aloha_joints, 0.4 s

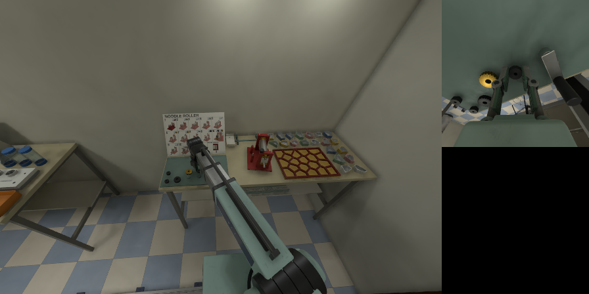R joints -25 87 86 86 0 -87 -125, 623 267 28, 0 0 -100, -50 -87 0, 25. Torso joints 605. Base. Camera 37 165 791, 72 -5 -69, -6 -100 0
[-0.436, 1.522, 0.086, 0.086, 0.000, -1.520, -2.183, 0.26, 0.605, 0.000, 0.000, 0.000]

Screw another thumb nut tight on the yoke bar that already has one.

[-0.404, 1.635, 0.083, 0.083, -0.001, -1.632, -2.215, 0.15, 0.605, 0.000, 0.000, 0.000]
